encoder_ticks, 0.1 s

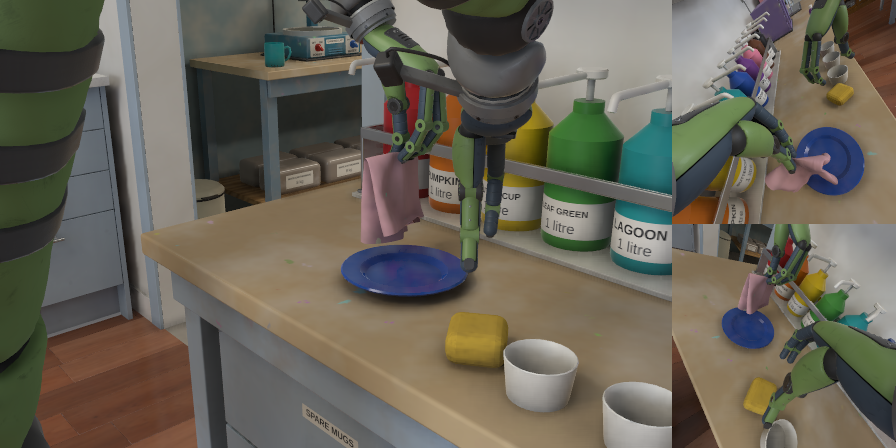R joints -15 4 -10 117 0 29 -33, 546 -210 986, 0 0 -100, 84 54 0, 84, tips 15 -8 143, 23 91 144, 6 91 144. L joints -18 34 3 77 10 53 -57, 661 4 1017, 0 0 -100, -34 94 0, 1, tips 14 -29 146, 23 -44 144, 6 -45 144. Torso joints 341. Camera 25 -624 1234, 60 72 -33, 77 -64 -1
1877,2088,1936,3378,2044,2379,1676,84,15,-8,143,23,91,144,6,91,144,1838,2433,2077,2927,2167,2651,1396,1,14,-29,146,23,-44,144,6,-45,144,341

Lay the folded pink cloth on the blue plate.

1877,2088,1936,3379,2045,2379,1675,84,16,-9,143,23,91,144,6,91,144,1749,2467,2039,2915,2139,2576,1539,0,15,-33,146,23,-42,143,6,-44,143,341
